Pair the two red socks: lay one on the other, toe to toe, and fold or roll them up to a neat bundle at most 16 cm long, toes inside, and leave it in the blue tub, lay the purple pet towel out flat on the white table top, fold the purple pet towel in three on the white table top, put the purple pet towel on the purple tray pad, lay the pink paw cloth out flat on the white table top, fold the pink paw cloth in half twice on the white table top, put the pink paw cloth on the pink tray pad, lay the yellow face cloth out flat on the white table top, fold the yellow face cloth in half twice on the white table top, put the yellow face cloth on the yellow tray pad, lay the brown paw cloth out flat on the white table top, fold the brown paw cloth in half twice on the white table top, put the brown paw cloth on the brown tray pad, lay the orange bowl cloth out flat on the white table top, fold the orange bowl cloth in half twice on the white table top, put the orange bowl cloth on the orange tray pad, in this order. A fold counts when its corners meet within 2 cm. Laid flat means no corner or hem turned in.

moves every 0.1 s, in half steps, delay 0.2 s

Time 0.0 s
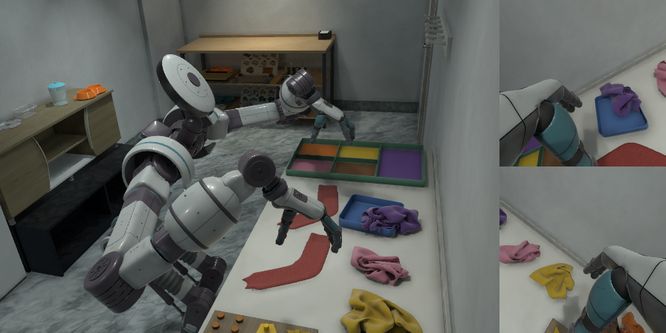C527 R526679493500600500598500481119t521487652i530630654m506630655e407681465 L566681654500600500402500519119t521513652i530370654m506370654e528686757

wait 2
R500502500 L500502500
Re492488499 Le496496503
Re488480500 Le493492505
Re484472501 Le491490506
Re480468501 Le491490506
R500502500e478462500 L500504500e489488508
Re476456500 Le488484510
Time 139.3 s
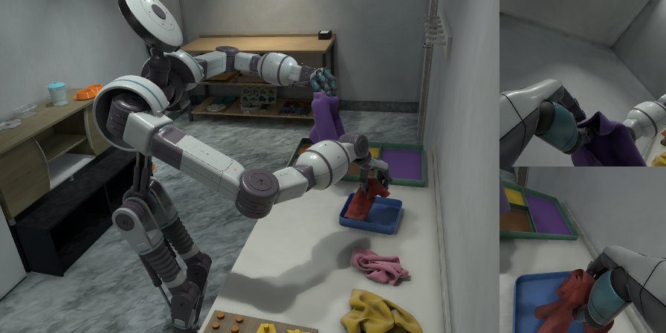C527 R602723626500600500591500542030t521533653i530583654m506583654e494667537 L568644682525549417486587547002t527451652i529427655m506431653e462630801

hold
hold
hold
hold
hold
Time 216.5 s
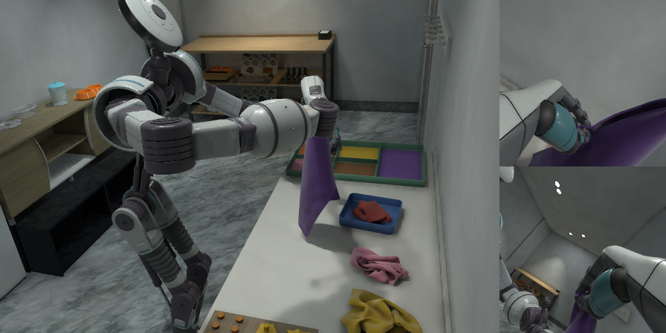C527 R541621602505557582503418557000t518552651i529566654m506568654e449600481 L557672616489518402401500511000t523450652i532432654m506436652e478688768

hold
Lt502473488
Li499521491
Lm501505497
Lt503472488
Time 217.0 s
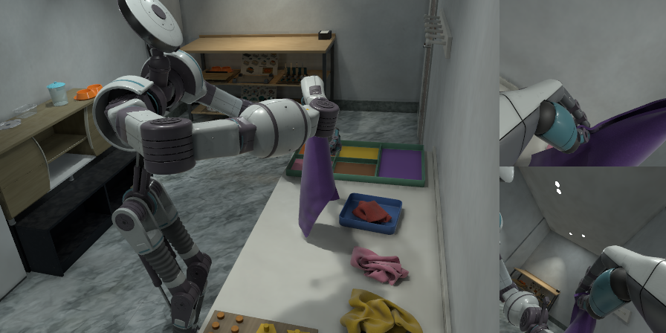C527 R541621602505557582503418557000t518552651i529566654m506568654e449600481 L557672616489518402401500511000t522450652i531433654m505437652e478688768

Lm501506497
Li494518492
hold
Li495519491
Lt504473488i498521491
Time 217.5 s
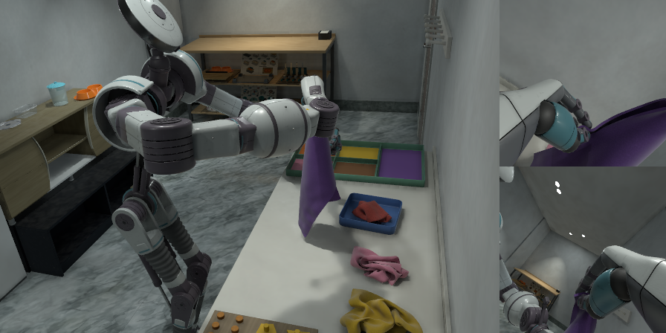C527 R541621602505557582503418557000t518552651i529566654m506568654e449600481 L557672616489518402401500511000t521449652i531433655m506437652e478688768

hold
hold
hold
R493500495498500500500 L501496494501502494500
R486498490498502500500 L504492487504506487500
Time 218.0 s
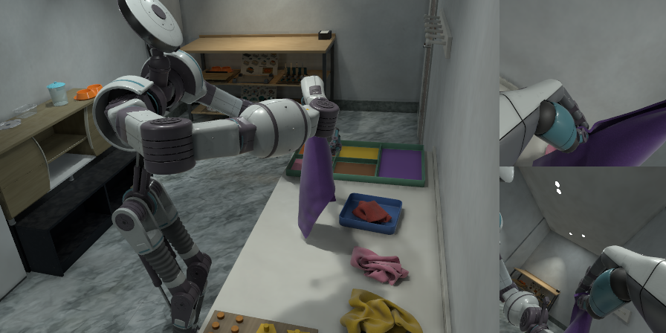C527 R541621602505557582503418557000t518552651i529566654m506568654e449600481 L557672616489518402401500511000t518449652i527433655m506438652e478688768

R479498483498504500500 L507486481505508481500
R472498478498506500500 L508484474506510477500
R467500475498506500500 L509482468508514474500
R465498476498506500500 L509476468509514470500
R466498478498506500500 L509474468509514468500
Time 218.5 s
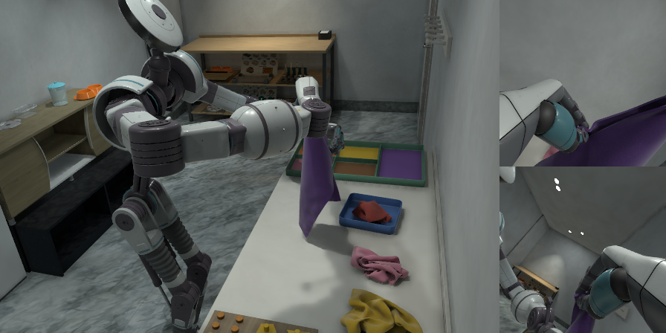C527 R535620598508559581506419558000t518552651i529566654m506568654e441600477 L558669611485524404403517520000t518449652i527433655m506438652e487680767

R464498478498506500500 L508474466509514470500
R464500478498506500500e446498483 L510470466509516470500
R464504478496506501500 L510470466509516470500t506472488
R466504480496506501500 L511470470507514470500
R470508479498506500500 L509472470507512472500
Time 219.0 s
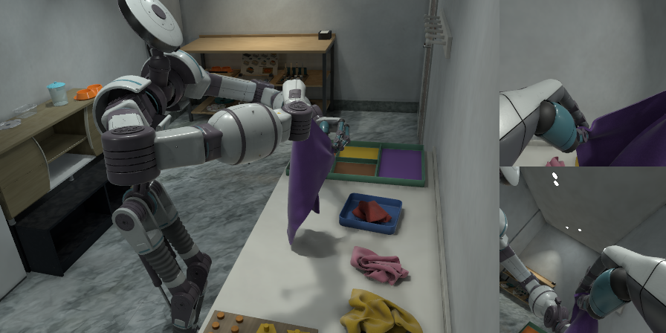C527 R526621592512560579510420560000t518552651i529566654m506568654e427600473 L561662602481536409415541534000t519449652i526433655m506438652e503658764

R470510481498506500500 L507470468507512472500
R468510481498506500500 L506466464509514470500
R468510479498506500500 L504464465511514470500
R468512477496506501500 L502462463511514470500
R470512479496506501500 L500462464509514468500
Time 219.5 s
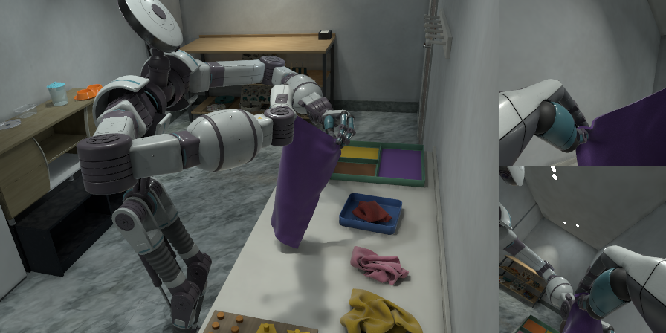C527 R519623587516562577513421560000t518552651i529566654m506568654e417603470 L563655595481546413431557545000t519449652i526432655m506438652e514637759

R472514480498506500500 L500462464509516468500
R474516480498506500500 L500462464509514470500
R474514478496506501500 L497458462509514470500
R476514478496506501500 L494462465509514468500
R478512479498506500500 L492462465509514468500
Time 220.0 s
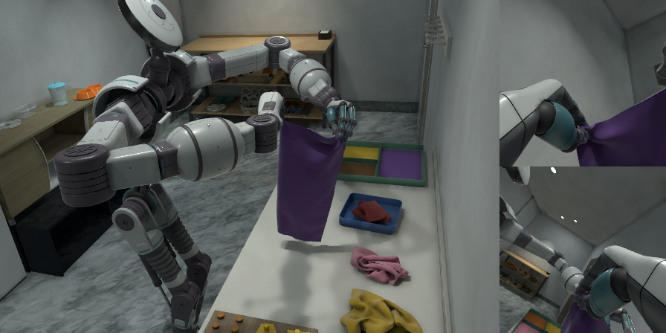C527 R511627581520564574517423562000t518552651i529566654m506568654e405608468 L563646585485557419455569557000t519449652i526432655m506438652e522615749

R480512479498508500500 L492464465509514470500
R482512479496508501500 L492464463509514470500
R484510478496506503500 L490464465509514470500
R486508478498506502500 L488468468509514472500
R489506484498506500500 L491474473508512476500
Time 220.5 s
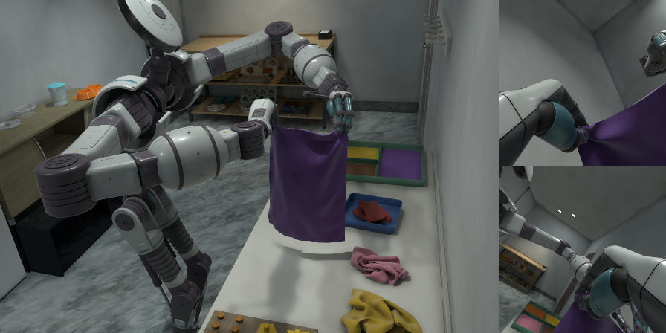C527 R506631575525566571522425562000t518552651i529566654m506568654e391614467 L561636575494567426487573567000t519449652i526432655m506438652e525594735

R492506487 L490482479505508481500
L494488489502506489500
R500502498 L499494496501502496500
Li503523490m501506498
R500500500
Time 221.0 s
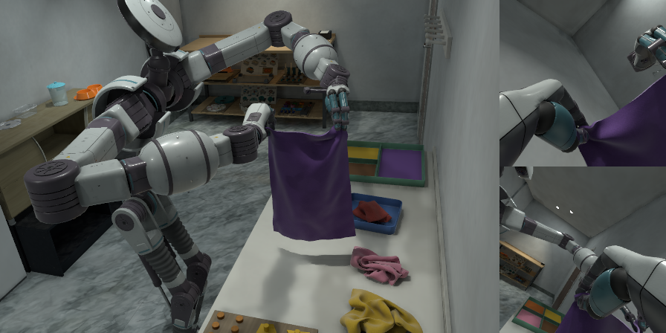C527 R504632572526567570524426562000t518552651i529566654m506568654e387617468 L559632571499571429501571571000t519449652i526432655m506438652e525586730

hold
hold
hold
hold
hold
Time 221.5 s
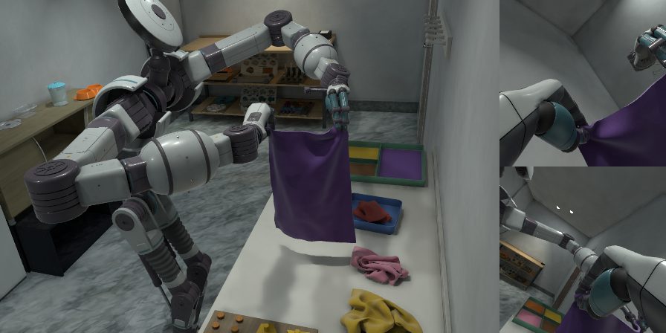C527 R504632572526567570524426562000t518552651i529566654m506568654e387617468 L559632571499571429501571571000t520450652i526432655m506438652e525586729

hold
hold
hold
hold
hold
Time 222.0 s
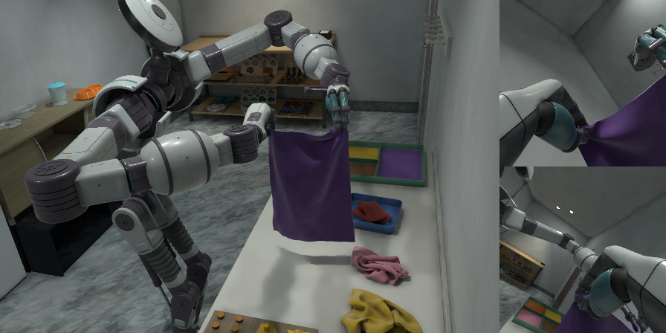C527 R504632572526567570524426562000t518552651i529566654m506568654e387617468 L559632571499571429501571571000t520450652i526432655m506438652e525586729

hold
hold
hold
hold
hold
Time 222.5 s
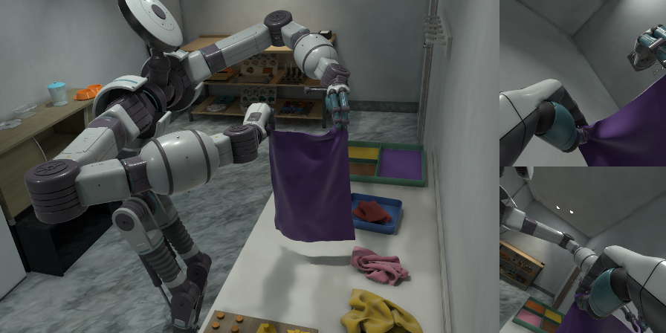C527 R504632572526567570524426562000t518552651i529566654m506568654e387617468 L559632571499571429501571571000t520450652i526432655m506438652e525586729

hold
hold
hold
hold
hold
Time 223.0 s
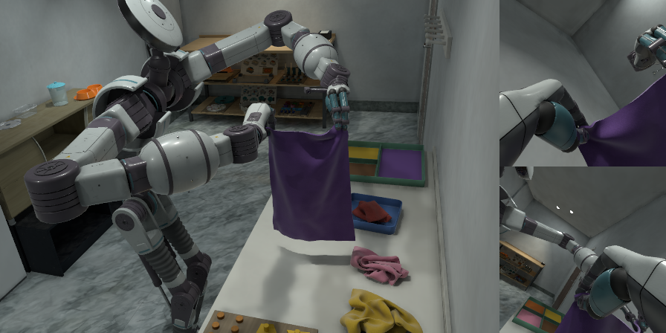C527 R504632572526567570524426562000t518552651i529566654m506568654e387617468 L559632571499571429501571571000t520450652i526432655m506438652e525586729

hold
hold
hold
hold
hold
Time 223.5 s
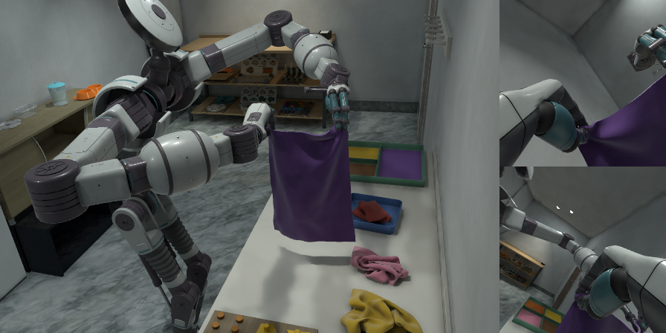C527 R504632572526567570524426562000t518552651i529566654m506568654e387617468 L559632571499571429501571571000t520450652i526432655m506438652e525586729

hold
hold
hold
hold
hold
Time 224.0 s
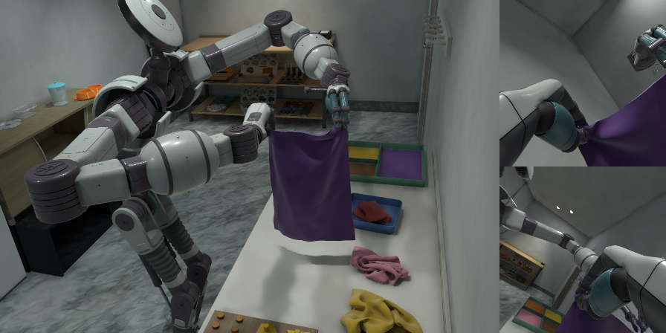C527 R504632572526567570524426562000t518552651i529566654m506568654e387617468 L559632571499571429501571571000t520450652i526432655m506438652e525586729

R492500489498500500500 L493500481500502500500
R484502476 L483500460502506500500
R475504462496498501500 L473504438502510500500
R470508455496494501500 L467508427502510500500
R467514453496494503500 L464516423502512500500
R468520459494494503500 L465518429502514498500
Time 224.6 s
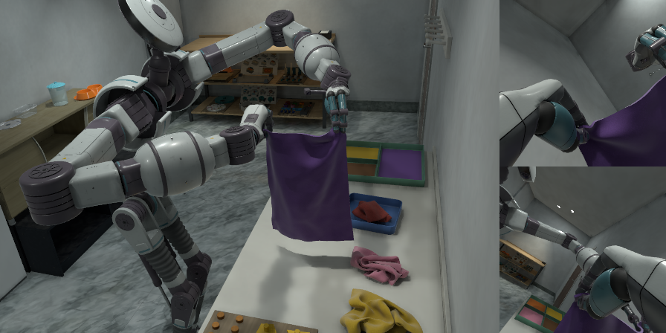C527 R500632567526568568523427564000t518552651i529566654m506568654e380620468 L555632562495571430505570571000t520450652i526432655m506438652e528585719

R470524467494494503500 L469524440504514497500
R471526475494494503500e477520506 L471528452504512499500
R474530480494494503500 L475530462502512500500
R478534488492494501500 L477536472502514500500
R483536495492494501500 L483536485502512500500
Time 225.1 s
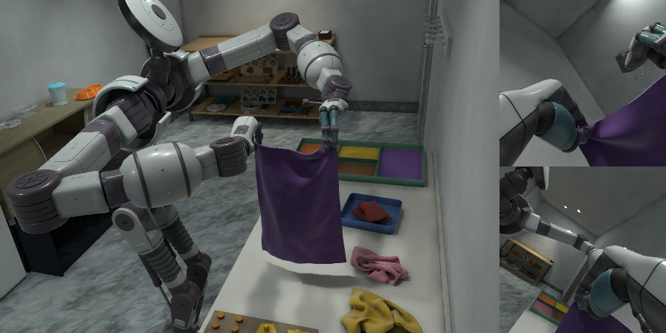C527 R492638557521572567521430568000t518552651i529566654m506568654e372625470 L547638545488573433514568572000t520450652i526432655m506438652e531587703

R484542501490496504500 L485542496504508499500
R486554511489498504500 L487556508504504499500
R487562518489498504500 L486562515504502499500
R490564524489498504500 L491568520504502499500e505528507
R494560525489500504500e510502500 L498560523504500499500
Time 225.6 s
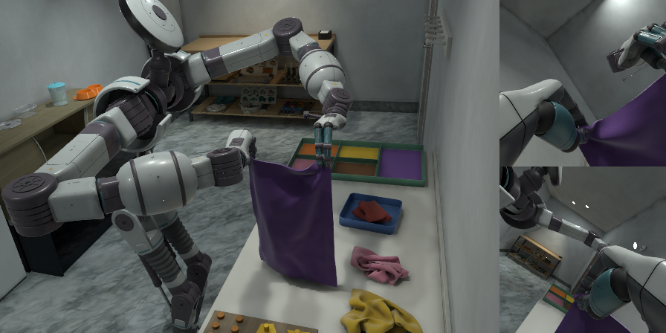C527 R487651557517577561520436574000t518552651i529566654m506568654e371626470 L542651543483575436520566573000t520450652i526432655m506438652e533592699

R502552532488500502500 L503552530504500499500
R505546540488500502500 L506550537506500499500
R508538547488500502500 L510538545506500497500
R512536555490500502500 L509540553506500499500
R513534561490500502500 L513540561506500499500
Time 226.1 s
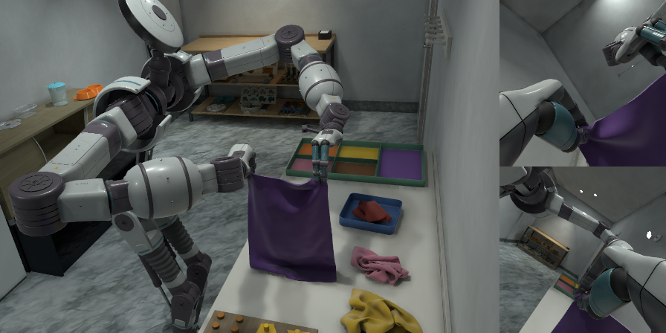C527 R487665565514583553521445581000t518552651i529566654m506568654e377624469 L542665551484578439520563575000t520450652i526432655m506438652e534597704

R514532567490500502500 L515534564
R514532567490502502500i500482492 L513532565506502499500
R514534567490502502500 L511536563506502499500
R513534561490500502500e579472500 L512534559506500499500e491492530
R510536557492500501500m501490495 L512538557506500499500
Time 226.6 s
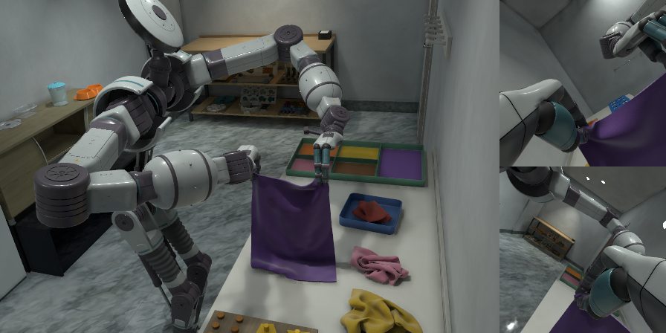C527 R490675581512588546523453585000t519552652i531565654m506568654e395618467 L545675567485581443521559578000t520450652i526432655m506438652e532598715

R512536555492500501500e578486507 L513536553
R509538551492500501500 L509542549504502499500
R507524531 L507526531
Lt505471487
R498498498 L498498498502500500500
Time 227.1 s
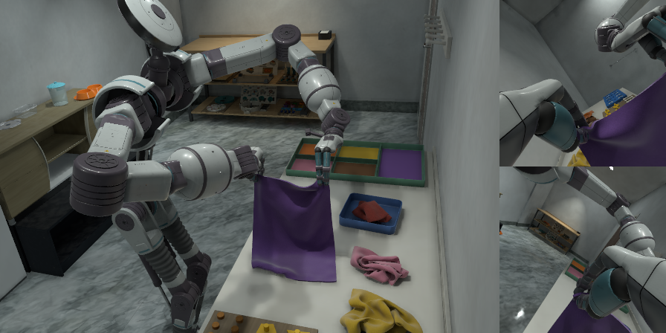C527 R493685596510592539523460589000t521552652i533565654m506567654e415614469 L548685582486583445522556580000t520450652i526432655m506438652e531600722

hold
hold
hold
R508520523496500503500 L508518523502500500500
R514536544492500503500 L511536543504500499500
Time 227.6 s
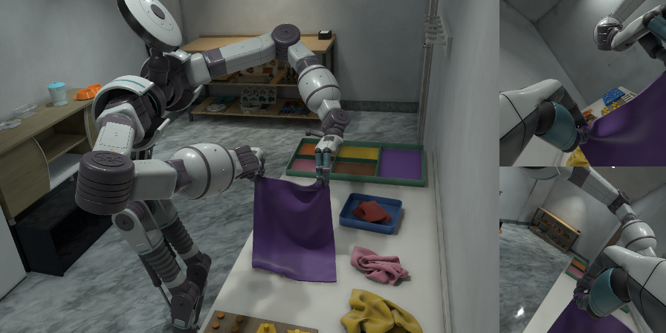C527 R493685596511591539523459588000t521552652i533565654m506567654e414614469 L548685582486583446522556580000t520450652i526432655m506438652e531599722

R516544554490500504500e597480524 L513546553504500499500
R515542554490500502500 L515544552
R513544553492502501500 L513542551504500499500
R513542551492502499500 L512544549
R512542547492500501500 L512544547504500499500e496526525
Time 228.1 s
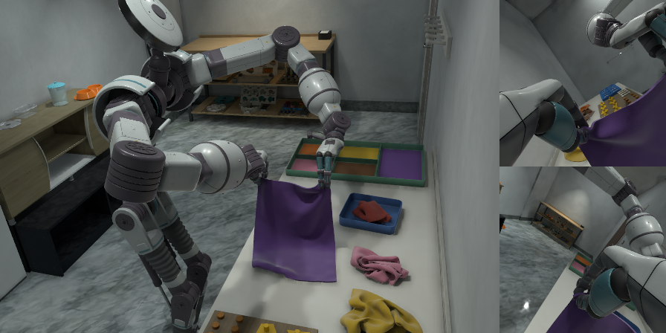C527 R496695607508594533524466591000t521552652i533565654m506567654e439607476 L551694593486584448522554581000t520450652i526432655m506438652e529603728

R512540547492500501500 L512546545504502499500e494530525
R512542547492500501500e628410608 L512544547506500499500
R514538548490500500500e614432608 L514538548e492522526
R512548549490500502500 L511546551506500499500e491536530
R514542548490500502500e589482594 L514540548
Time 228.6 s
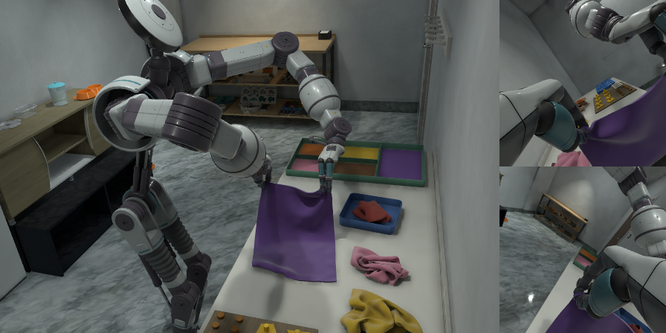C527 R499706620507596527525472593000t521552652i533564654m506567654e471588499 L554706605487586451522551583000t520450652i526432655m506438652e528610735

R511544551490500502500 L512544547506500499500
R511546551490500502500e577500594 L511550549506500499500e490532524
R515542552492500499500 L514540546
R511546553492500501500 L511546551504500499500
R511548551492500501500 L508548547506500499500
